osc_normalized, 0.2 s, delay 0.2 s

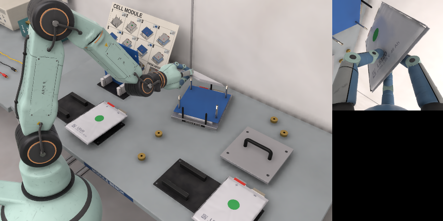R 382 -404 248, 79 -54 -30, 24 -17 95, 4, tips 0 -18 145, 5 4 146, -5 4 146. Base. Camera -670 -507 991, 74 13 -66, 16 -99 -2

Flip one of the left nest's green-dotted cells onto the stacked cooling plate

[0.042, -0.081, -0.156, -0.083, -0.180, 0.187, 0.71, 0.000, 0.000, 0.000, 0.000, 0.000, 0.000, 0.000, 0.000, 0.000, 0.000, 0.000, 0.000]
